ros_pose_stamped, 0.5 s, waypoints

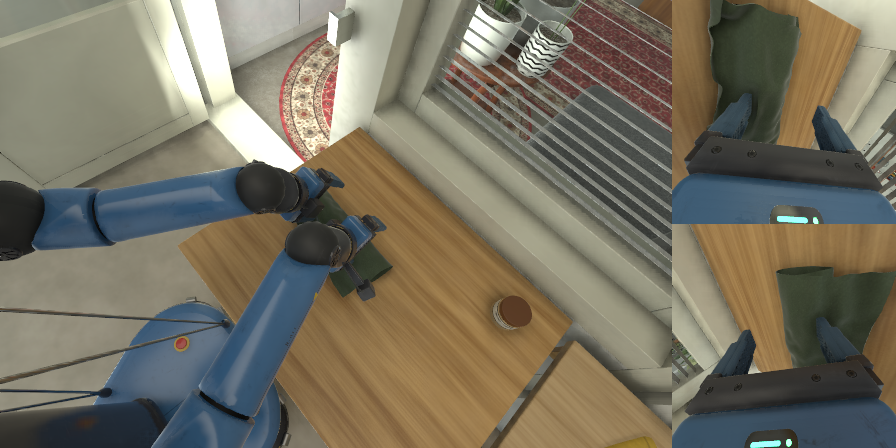R 551 -72 57, 61 0 -79, -79 0 -61, 86. L 550 55 55, 61 1 -79, 79 0 61, 86. Base. Camera 293 -200 679, 35 27 -90, 76 -65 9
right_pose: {position: {x: 0.5506, y: -0.0719, z: 0.0567}, orientation: {x: -0.670, y: 0.669, z: -0.228, w: 0.227}}
right_gripper: {position: 0.0863}
left_pose: {position: {x: 0.5499, y: 0.0545, z: 0.0555}, orientation: {x: 0.669, y: 0.670, z: 0.230, w: 0.226}}
left_gripper: {position: 0.0860}
base: {forward: 0.0000, left: 0.0000, turn_left: 0.000}

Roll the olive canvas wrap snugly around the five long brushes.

right_pose: {position: {x: 0.5379, y: -0.0710, z: 0.0581}, orientation: {x: -0.673, y: 0.672, z: -0.219, w: 0.217}}
left_pose: {position: {x: 0.5380, y: 0.0541, z: 0.0565}, orientation: {x: 0.672, y: 0.673, z: 0.221, w: 0.218}}
base: {forward: -0.0001, left: 0.0000, turn_left: 0.000}
